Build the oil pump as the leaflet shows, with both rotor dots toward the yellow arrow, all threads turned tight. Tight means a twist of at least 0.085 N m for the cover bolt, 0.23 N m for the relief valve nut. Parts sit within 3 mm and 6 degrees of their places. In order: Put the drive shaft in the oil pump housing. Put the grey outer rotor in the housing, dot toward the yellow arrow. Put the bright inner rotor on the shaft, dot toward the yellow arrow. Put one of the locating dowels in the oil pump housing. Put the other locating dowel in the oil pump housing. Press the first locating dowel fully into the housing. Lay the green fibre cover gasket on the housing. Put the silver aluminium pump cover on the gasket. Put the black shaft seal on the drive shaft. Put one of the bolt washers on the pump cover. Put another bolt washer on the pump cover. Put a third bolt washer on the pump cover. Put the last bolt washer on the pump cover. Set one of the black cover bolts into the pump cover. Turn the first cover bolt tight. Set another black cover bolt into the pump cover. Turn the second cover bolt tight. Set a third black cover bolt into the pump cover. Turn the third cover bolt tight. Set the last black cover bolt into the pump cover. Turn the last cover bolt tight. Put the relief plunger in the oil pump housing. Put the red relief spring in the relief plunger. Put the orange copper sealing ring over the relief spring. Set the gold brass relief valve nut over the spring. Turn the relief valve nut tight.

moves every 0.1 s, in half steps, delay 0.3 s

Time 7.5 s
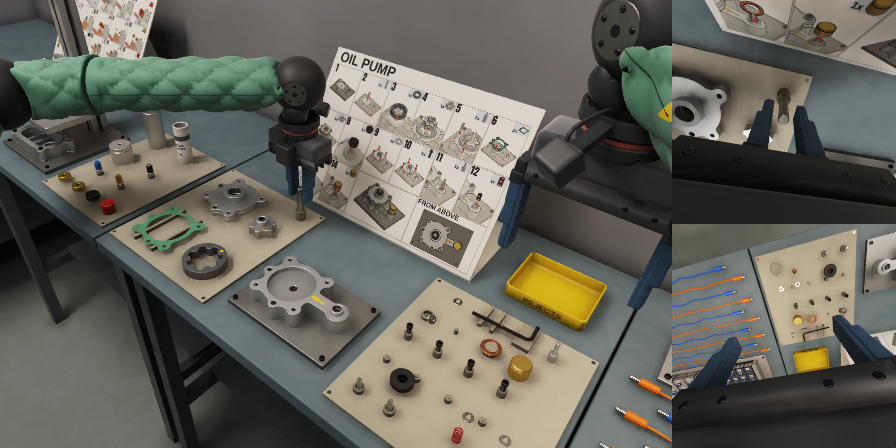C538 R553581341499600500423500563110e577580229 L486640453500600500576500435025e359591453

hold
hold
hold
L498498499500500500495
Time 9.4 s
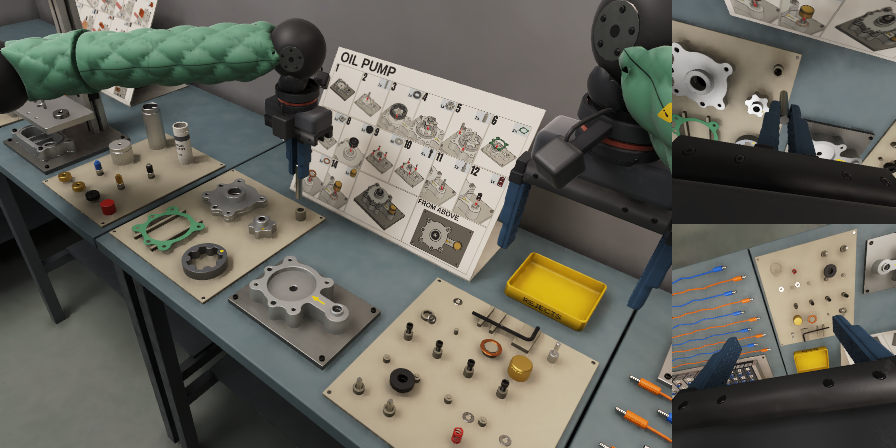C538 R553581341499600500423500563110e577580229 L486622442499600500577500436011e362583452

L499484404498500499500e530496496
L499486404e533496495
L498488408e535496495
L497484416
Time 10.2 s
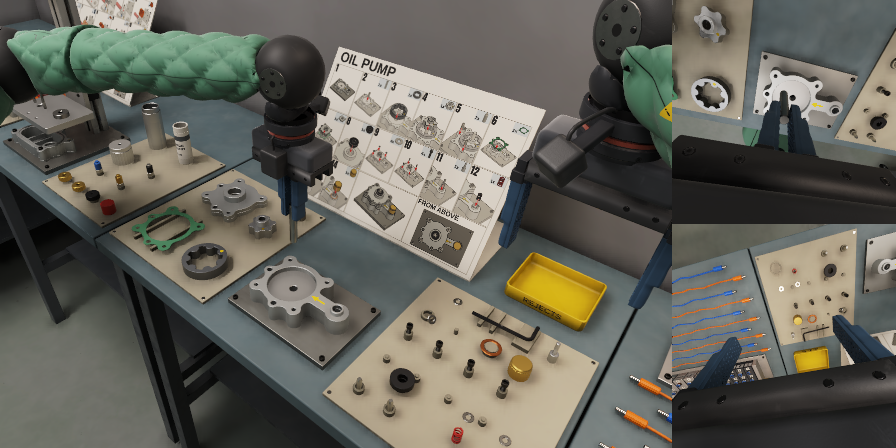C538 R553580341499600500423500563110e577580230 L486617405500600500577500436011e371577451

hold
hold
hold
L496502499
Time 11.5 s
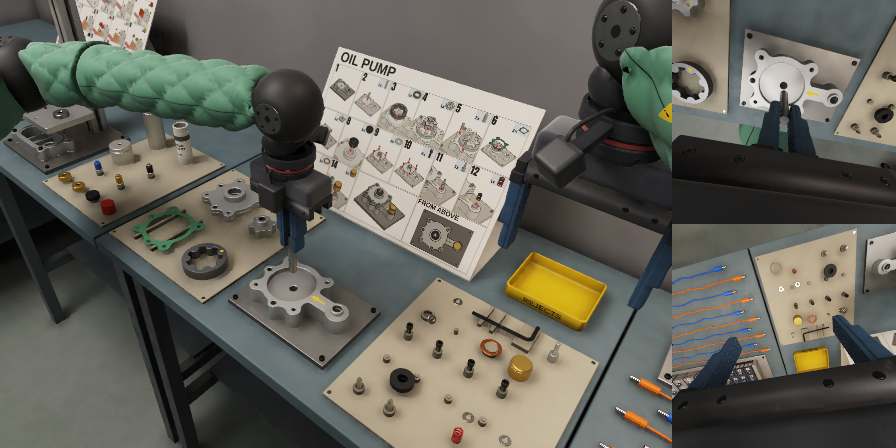C538 R553581341499600500423500563110e577580230 L486627399500600499576500435011e372583451

L496506499
hold
hold
L498496499
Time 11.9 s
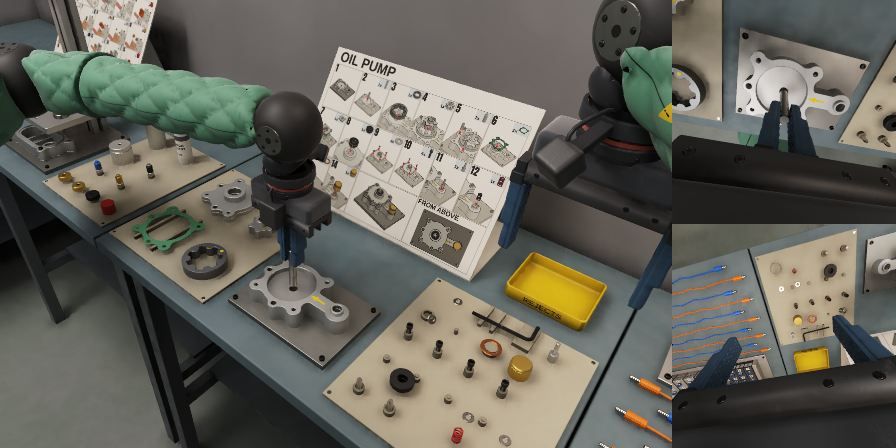C538 R553581341499600500423500564110e577580230 L486632399500600499576500435011e372585451

hold
L498498499
L498502499
L498506499
L498506499499500502500
L498506499
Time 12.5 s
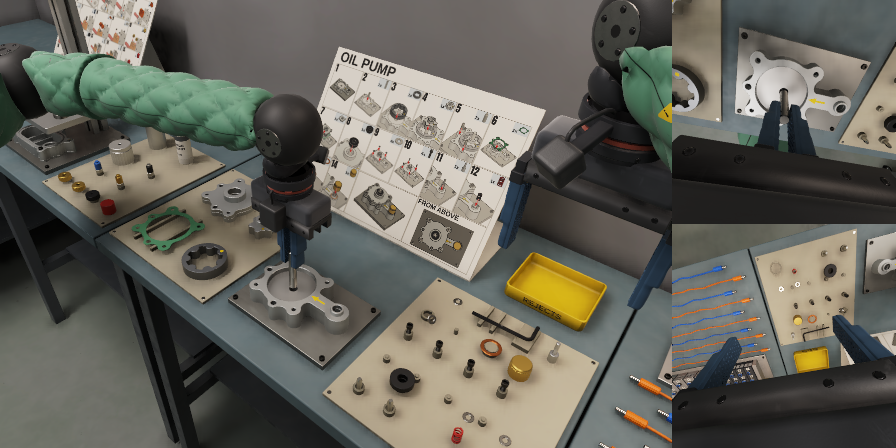C538 R553581341499600500423500563110e577580230 L486633399500600499576499435011e372585451

L498508499
L498510499
L498508499
L498506499
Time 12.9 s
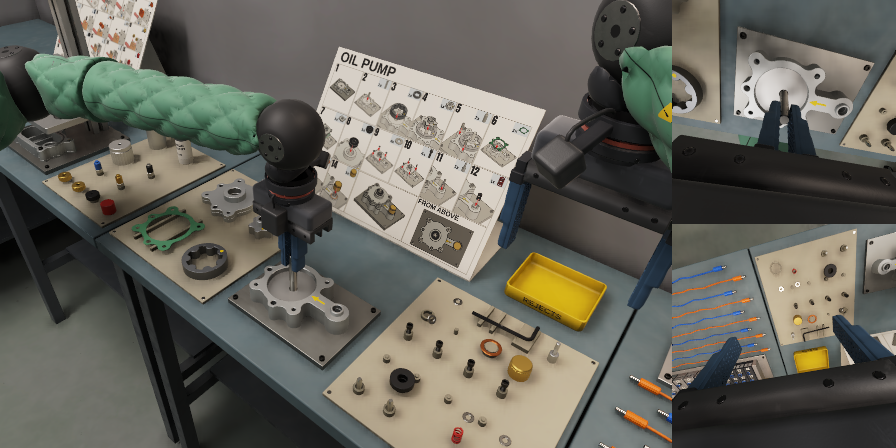C538 R553581341499600500423500563110e577580230 L486635399499600499576500435011e372586451

L496508499
L496508499
L498508499
L498508499
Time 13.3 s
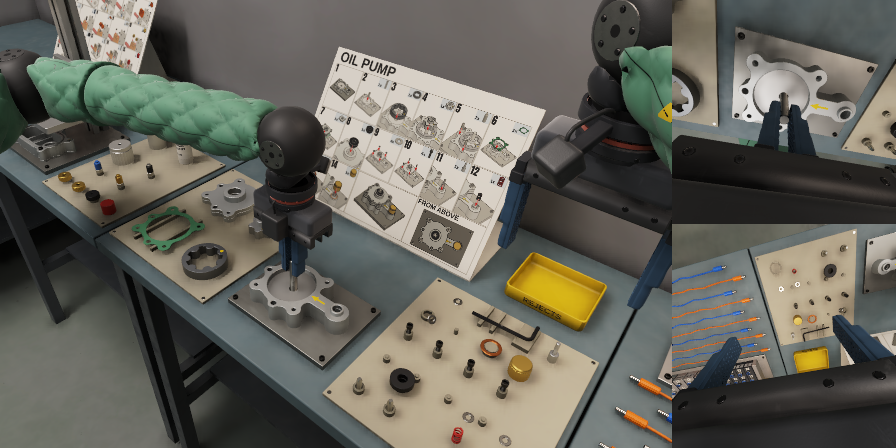C538 R553581341499600500423500563110e577580230 L486637399499600499576500435011e372587451

L498498499
hold
hold
hold
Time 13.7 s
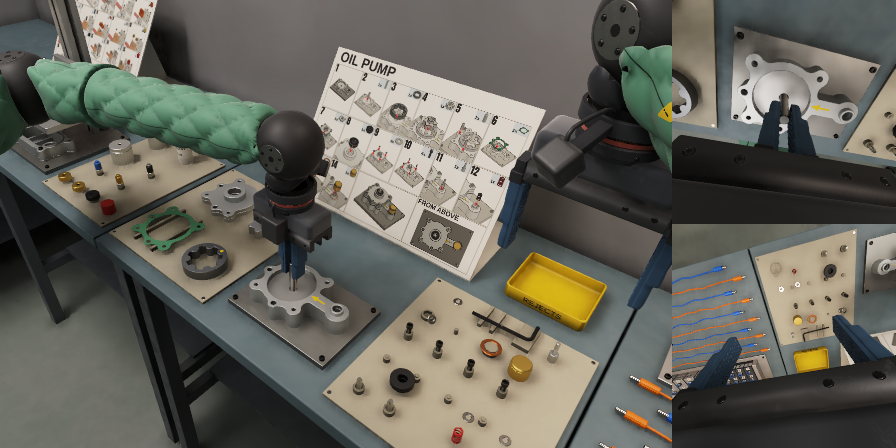C538 R553581341499600500423500563110e577580230 L486638399499600500576500435011e372588451

hold
hold
hold
L496502499
L497506497
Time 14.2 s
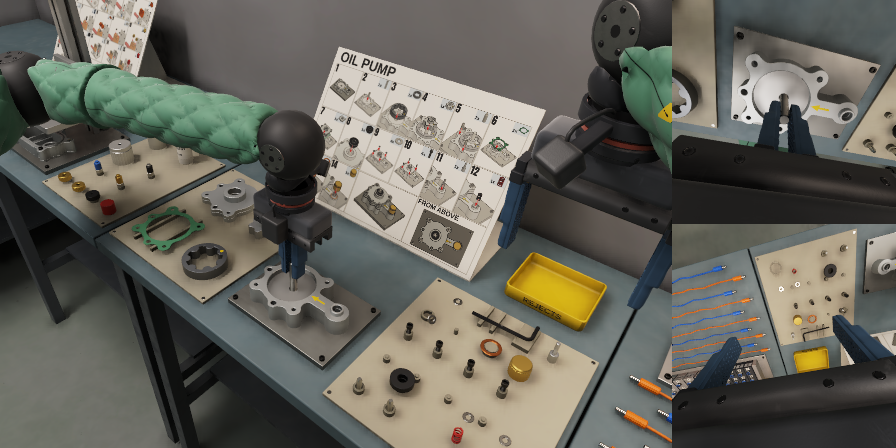C538 R553581341499600500423500563110e577580230 L486638399499600499576500435011e372588451

L499510498
L498512499
hold
hold
L498514499
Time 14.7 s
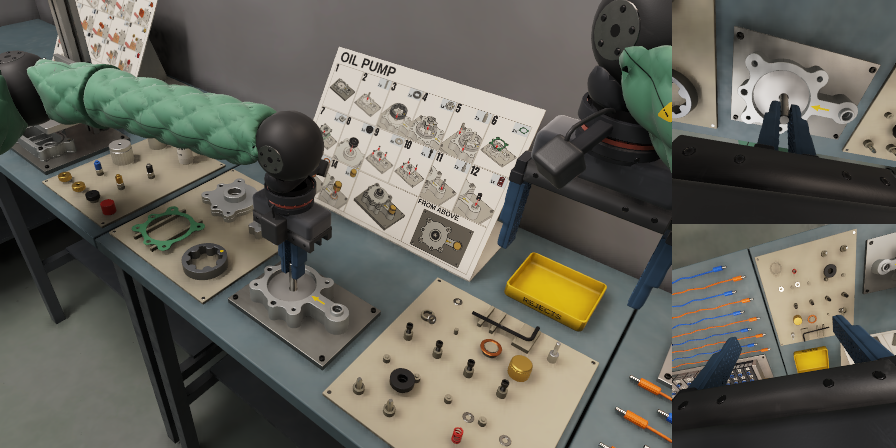C538 R553580341499600500423500563110e577580230 L486638399499600500576500435011e373588451

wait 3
L496512499
hold
hold
L498498499
hold
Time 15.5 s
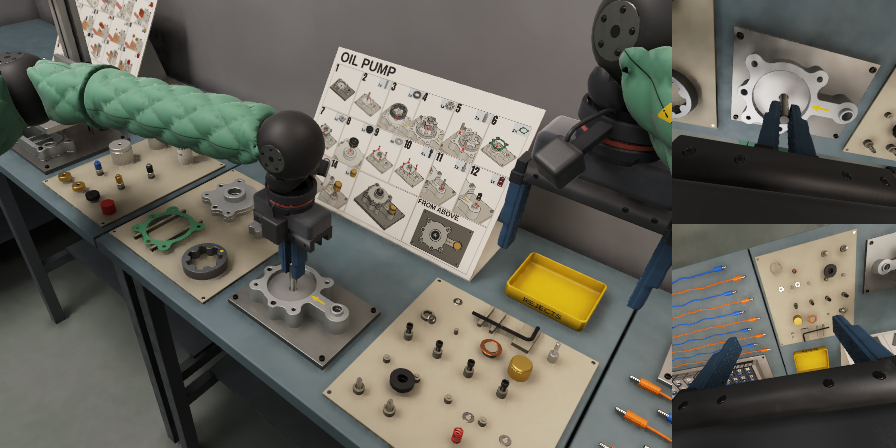C538 R553581341499600500423500563110e577580230 L486638399499600500576500435011e372588451

hold
L496498499
hold
L496496499
L498496499
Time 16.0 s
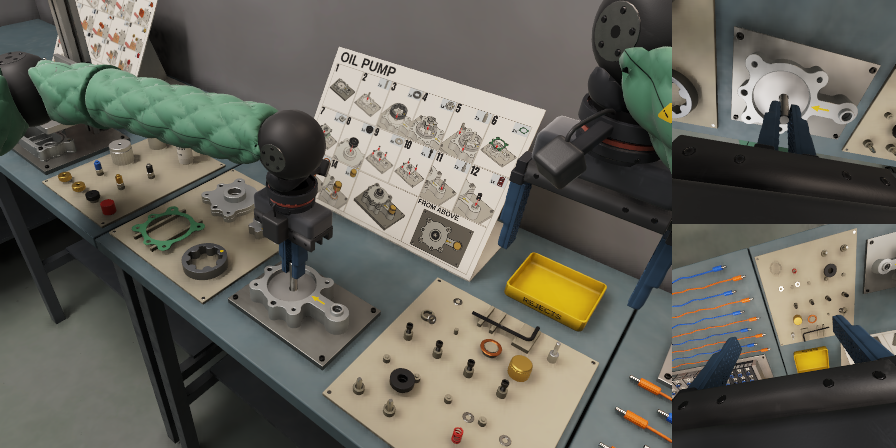C538 R553581341499600500423500563110e577580230 L486638399499600499576500435011e372588451

hold
hold
hold
L498498499500500500519
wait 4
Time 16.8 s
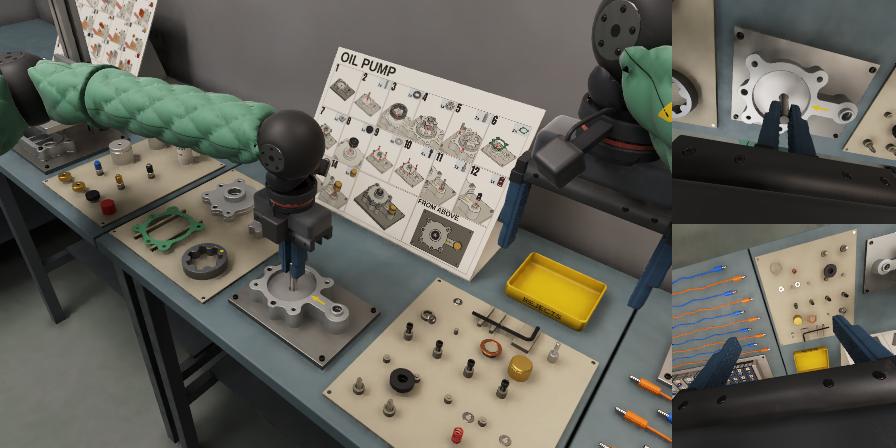C538 R553581341499600500423500563110e577580230 L486638399499600499576500435017e373588451

hold
L496496499
L496492499501500498508
L496468499
L491448502501498498520
L470446510500488500500
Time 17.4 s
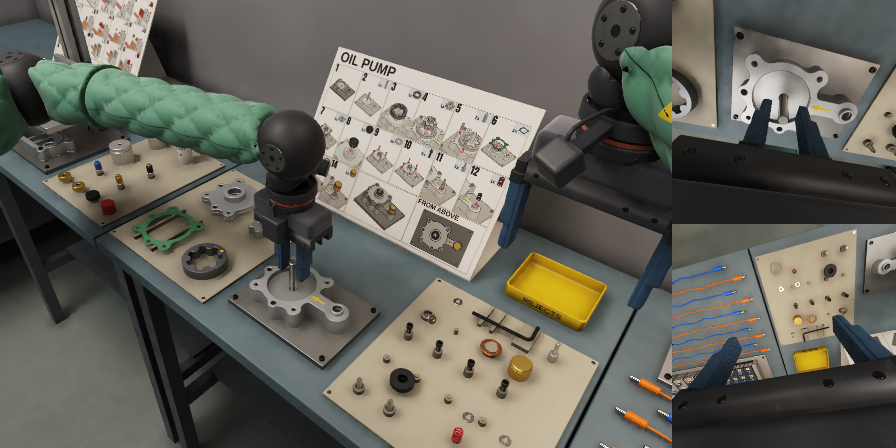C538 R553581341499600500423500563110e577580230 L486638399499600499576500435030e372588451

L448466522500478500513
L430486534500470500500
L418500539500466500513e417504507
L416504540500464500500e409506505
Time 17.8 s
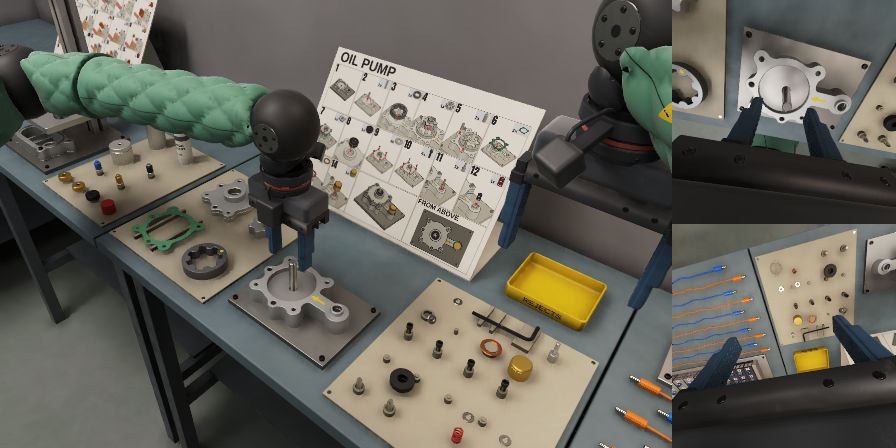C538 R553581341499600500423500563110e577580230 L482629400500600500579500439060e366584452

L418504539500464500513e412508502
L418504539500464500500e411512499
L417504541500464500511e412512495
L422514538500466500500e417516493
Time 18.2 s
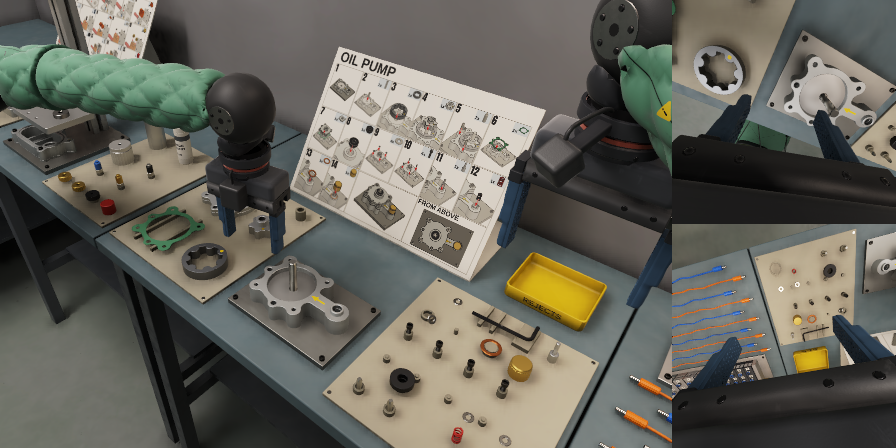C538 R553581341499600500423500563110e577581230 L466629408500600500592499460086e347585453

L432524534500468500500
L457540521499480502500
L481552509
L496546501500500500500
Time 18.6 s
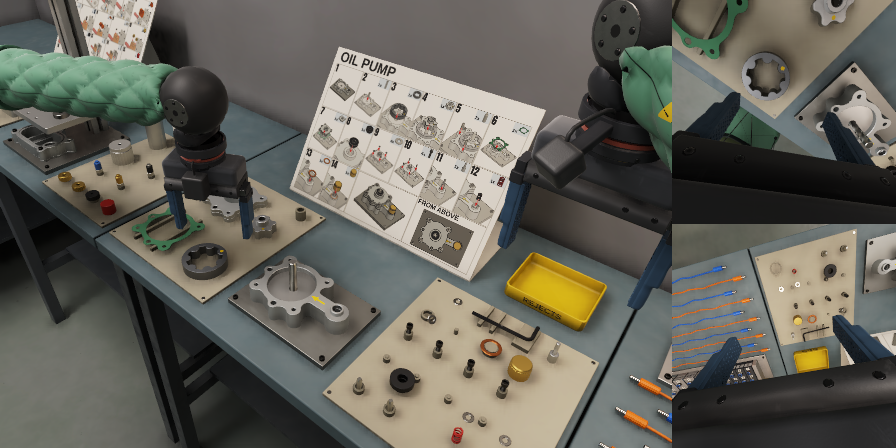C538 R553581341499600500423500564110e577581230 L450632416501600500599499484100e328587451

L498528499
L499512498
L499502498500500500500
hold
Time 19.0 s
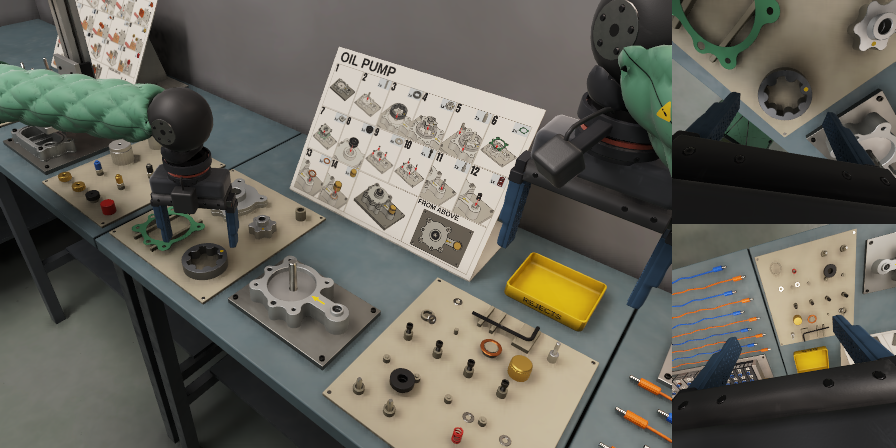C538 R553581341499600500423500563110e577581230 L446641418500600499600500490100e325591451

hold
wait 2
L500498500
hold
hold
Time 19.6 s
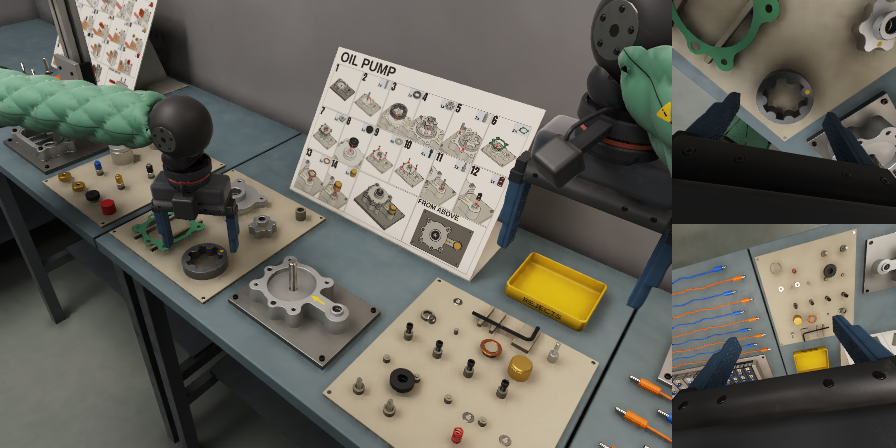C538 R553581341499600500423500563110e577581230 L446642418500600499600500490100e325592451

hold
L501500498
L501502498500500500496
L500508500
L499514502500500500492
L500520500
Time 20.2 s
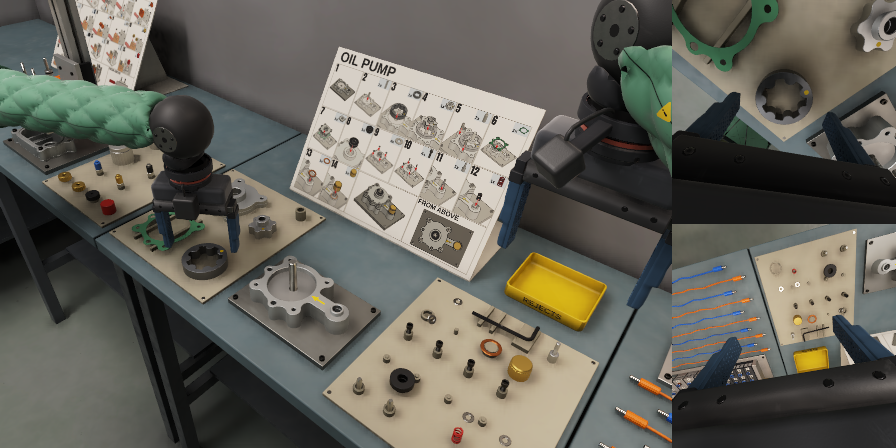C538 R553581341499600500423500563110e577581230 L447643418500600499600500490100e326592451

L500524500500500500497
L498522499e506508502
L498518499
L499510498
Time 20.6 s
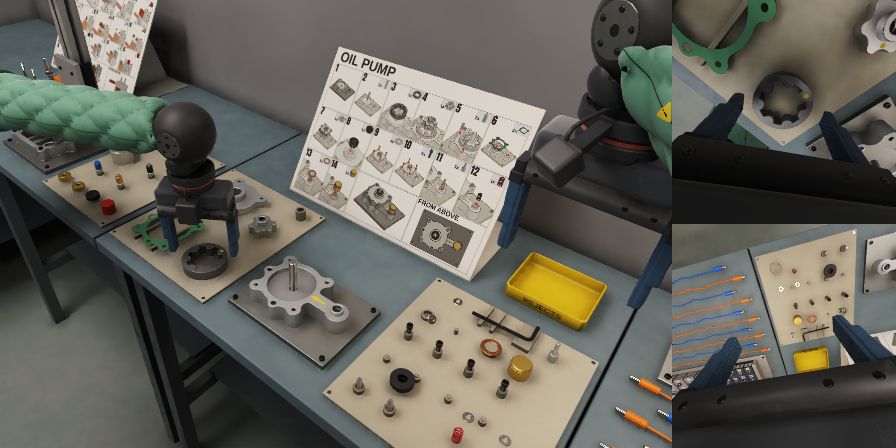C538 R553581341499600500423500563110e577581230 L447646418500600499600500490089e326594451

L499508498
hold
hold
L498498499500500500493
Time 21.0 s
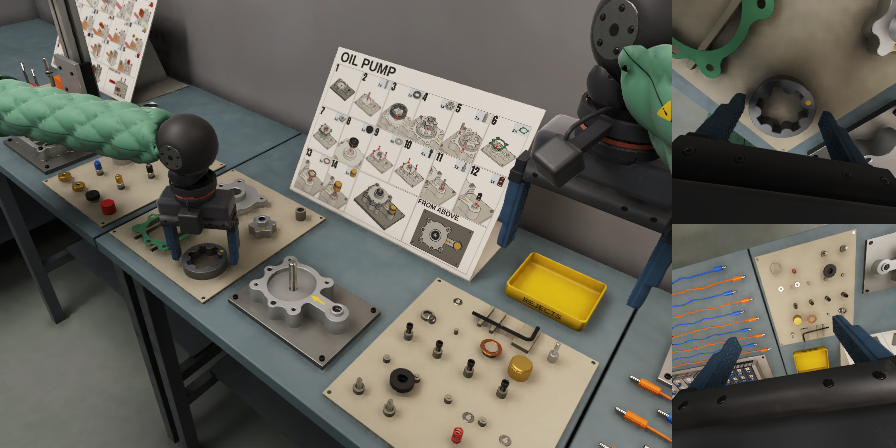C538 R553581341499600500423500563110e577580229 L447650418500600499600500490089e326594451

hold
hold
hold
L498496499500500500493
hold
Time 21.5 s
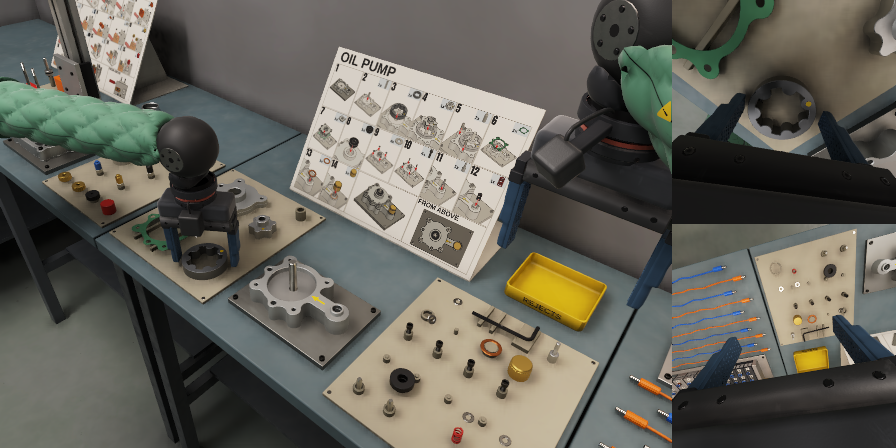C538 R553581341499600500423500563110e577580229 L447650418500600499600500490082e326595451

L498496499500500500493
hold
hold
hold
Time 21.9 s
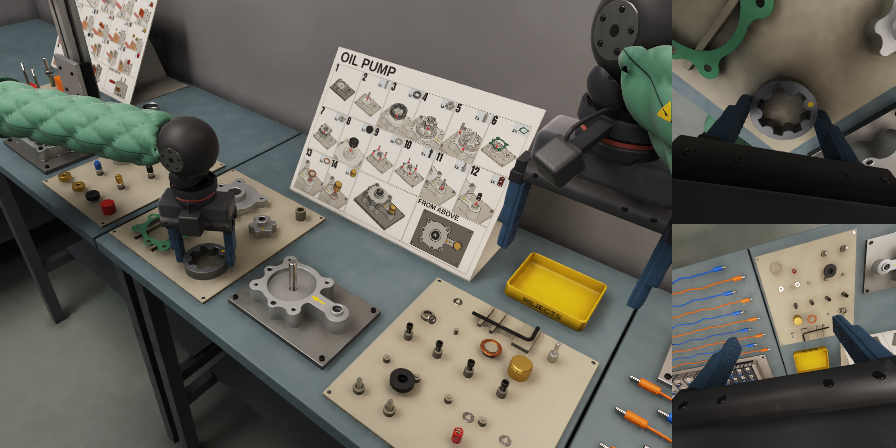C538 R553581341499600500423500563110e577580229 L447650418500600499600500490076e326595451

L498488499
L498478499
L501460498
L503446497
L515432490500512500500
L527428485500526500500
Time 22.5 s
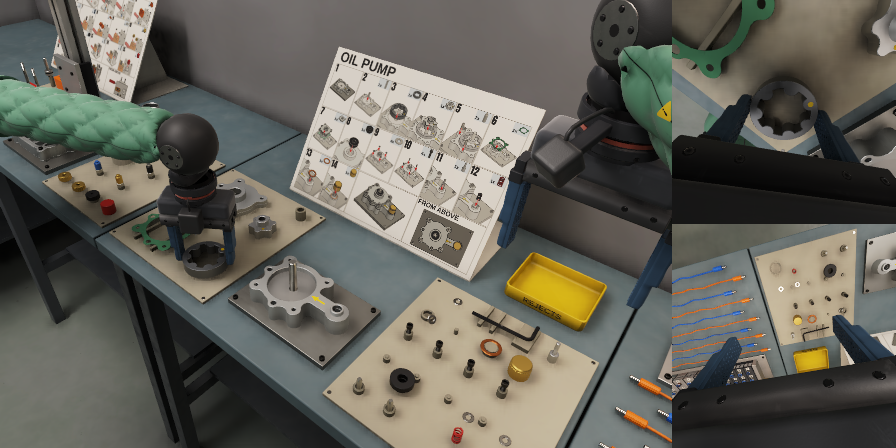C538 R553581341499600500423500563110e577580229 L447648419500600499600500490076e326593451

L537430480500536500500e557470506
L540434478500536500500e559470505
L542442479501536498500e557476504
L542454477501536498500
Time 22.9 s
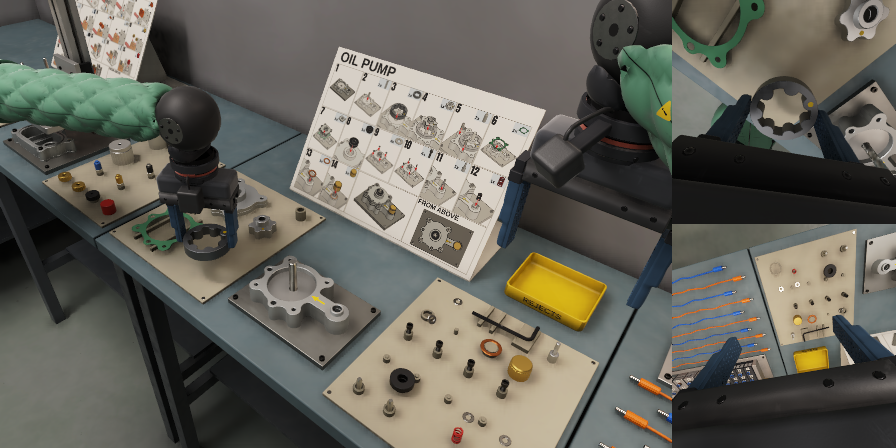C538 R553581341499600500423500564110e577580229 L451635417500600499598500479076e333588452

L540470478500536500500
L535484479500536500500
L537490481500536500500
L537494481500536500500
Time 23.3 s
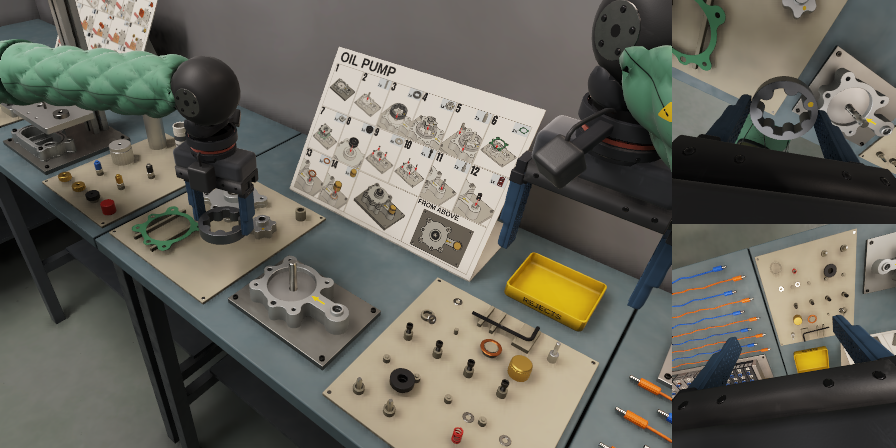C538 R553580341499600500423500563110e577580229 L460625412500600499589500454076e344583453

L538496478500538500500
L538498478501536498500
L537496480501534498500
L537496480500536500500e553502497
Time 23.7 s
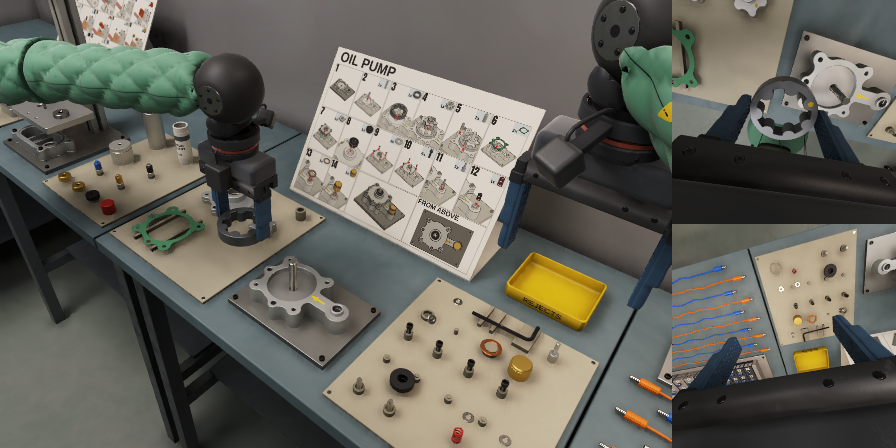C538 R553581341499600500423500563110e577580229 L469624408499600499574500432076e354583453

L537496480500536500500e551500496
L537496480500536500500
L534500483500536500500
L529508486500534500500
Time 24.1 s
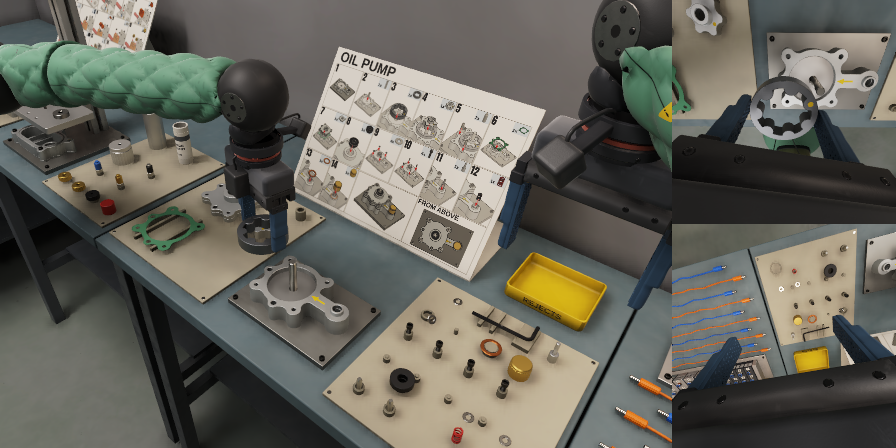C538 R553581341499600500423500563110e577579229 L477624404499600500554500416076e364583452

L522530488501526498500
L515550492501518498500
L506558495500512500500
L501554498500508500500e508532500
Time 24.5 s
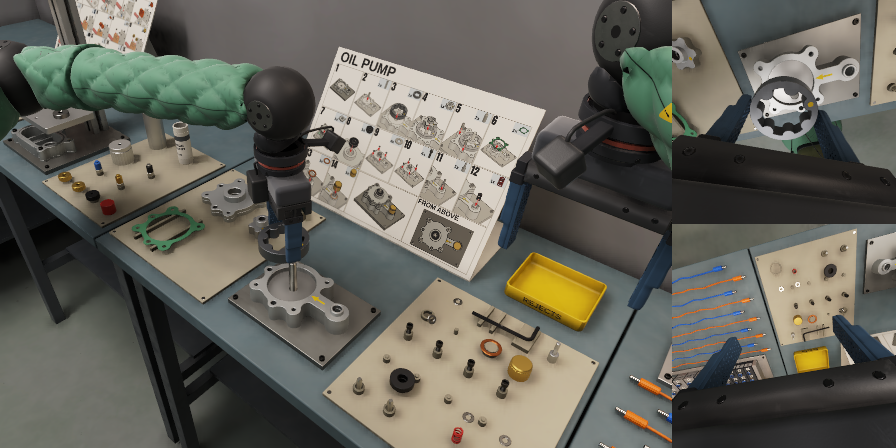C538 R553581341499600500423500563110e577579229 L485626401499600500531500405076e371585451

L498538499e502524501
L496522499500502500500e502516501
L496508499500502500500
hold
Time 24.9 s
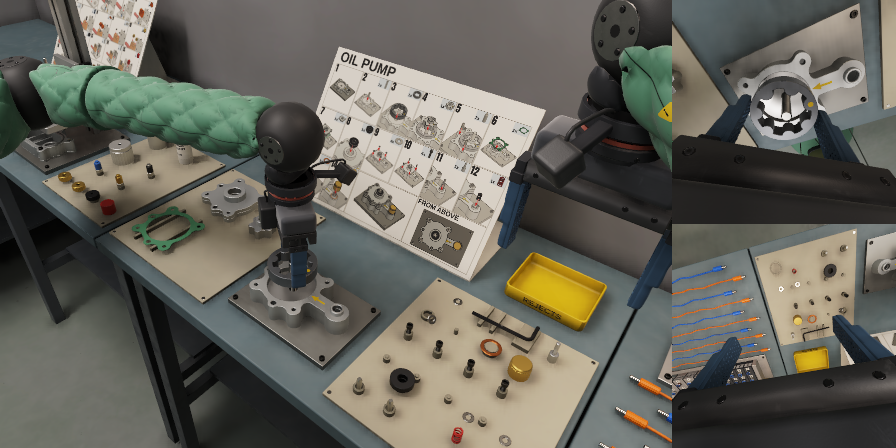C538 R553581341499600500423500563110e577580230 L487638400499600500524500403076e372591452

hold
hold
hold
hold
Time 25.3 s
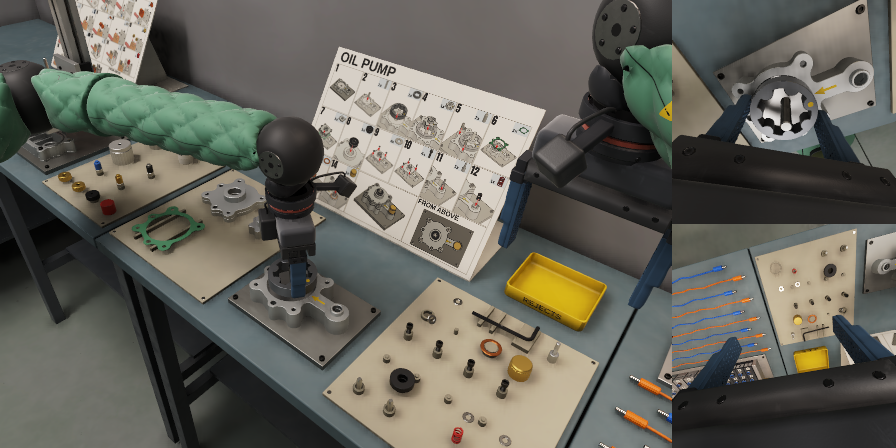C538 R553581341499600500423500564110e577580230 L486640400499600500523500403076e372592452

hold
L498494501
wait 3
L496496499
L496498499
L496500499498500499500
L496500499
L496500499
